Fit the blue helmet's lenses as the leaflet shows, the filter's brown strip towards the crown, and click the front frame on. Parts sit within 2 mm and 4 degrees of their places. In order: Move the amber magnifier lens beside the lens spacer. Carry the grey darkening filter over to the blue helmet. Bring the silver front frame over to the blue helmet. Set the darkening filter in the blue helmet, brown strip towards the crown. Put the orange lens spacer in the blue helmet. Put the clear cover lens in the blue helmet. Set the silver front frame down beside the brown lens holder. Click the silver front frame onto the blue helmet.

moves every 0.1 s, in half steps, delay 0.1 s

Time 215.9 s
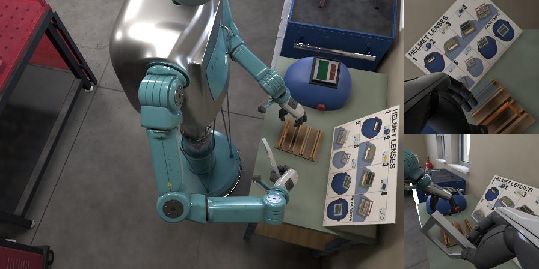C566 R546790344475581553590500543000t515540623i521552625m503553625e467743308 L567813402500600500407500537036t515479624i521428625m504427625e503768473

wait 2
Lt500499500i500499500
L500504500t500495500i500504500m500505500
Rt504536479m502490495 L500508500i500506500e508498509
L500514500t500495500i500504500m500505500e516498512
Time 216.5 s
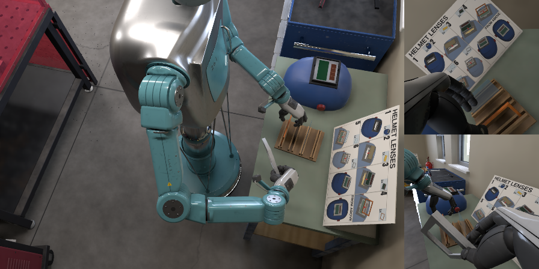C566 R546790344475581553590500543000t515540623i521552625m503553625e467744308 L567814402500600500407500537034t515478624i521428625m504428625e503768472

L500520500t500496500i500504500m500505500e514498511
L500526500t500496500i500504500m500504500
L500528500t500499500i500501500m500501500
L500526500t501491498i500505499m500503499
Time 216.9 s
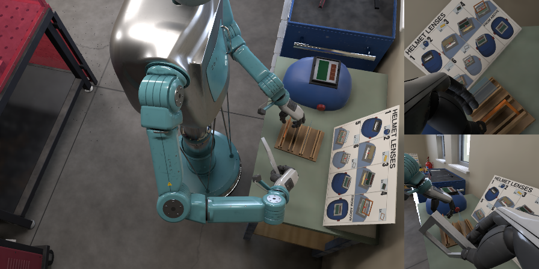C566 R546790344475581553590500543000t515540623i521552625m504553625e467744308 L567818402500600500407500537022t515472624i521435625m504435625e505768474

L500522500t500499500i500501500m500501500
L500516500t500494498i500503499m500502499
L500510500t501487496i500508498m500505499
L500506500t500499500i500500501m500501500
